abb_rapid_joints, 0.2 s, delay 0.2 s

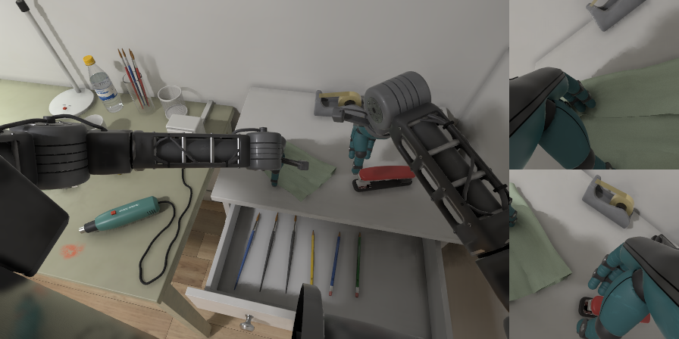R joints 22 41 -32 103 35 -81 33, 515 -256 983, -27 1 -96, 96 1 -27, 40, tips 15 19 124, 21 75 125, 4 74 125, -12 75 121. L joints 49 3 -87 66 12 -67 84, 546 -73 874, 2 0 -100, -100 -7 -2, 84, tips 15 1 124, 21 -96 125, 4 -100 125, -13 -95 122. Torso joints 598. Base. Camera 70 -158 1523, 57 17 -80, 22 -97 -5
T_ROB_R: MoveAbsJ [22.3,40.5,-32.1,103.1,34.9,-81.0,33.1], vmax, fine, tool0;
T_ROB_R: g_MoveTo 40.5;
T_ROB_R: Set_thumb [14.7,19.1,124.1];
T_ROB_R: Set_index [20.9,74.6,125.4];
T_ROB_R: Set_middle [4.1,74.5,124.8];
T_ROB_R: Set_ring [-12.5,75.1,121.5];
T_ROB_L: MoveAbsJ [48.6,2.7,-86.7,65.7,11.5,-66.6,84.4], vmax, fine, tool0;
T_ROB_L: g_MoveTo 84.4;
T_ROB_L: Set_thumb [15.5,1.3,124.5];
T_ROB_L: Set_index [21.0,-96.1,125.1];
T_ROB_L: Set_middle [3.8,-100.1,125.0];
T_ROB_L: Set_ring [-12.8,-94.8,121.6];
Set_torso [598.2];
Set_base [0.0,0.0,0.0];

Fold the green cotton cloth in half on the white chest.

T_ROB_R: g_MoveTo 40.9;
T_ROB_R: Set_thumb [14.5,18.8,124.1];
T_ROB_R: Set_index [20.9,74.8,125.4];
T_ROB_R: Set_middle [4.1,74.4,124.8];
T_ROB_R: Set_ring [-12.4,75.2,122.0];
T_ROB_L: MoveAbsJ [48.6,2.4,-86.4,64.6,12.2,-65.9,83.7], vmax, fine, tool0;
T_ROB_L: g_MoveTo 96.0;
T_ROB_L: Set_thumb [14.4,8.7,124.4];
T_ROB_L: Set_index [21.1,-100.8,124.9];
T_ROB_L: Set_middle [3.8,-106.2,124.8];
T_ROB_L: Set_ring [-12.8,-101.3,121.6];
Set_base [-0.1,0.0,0.0];
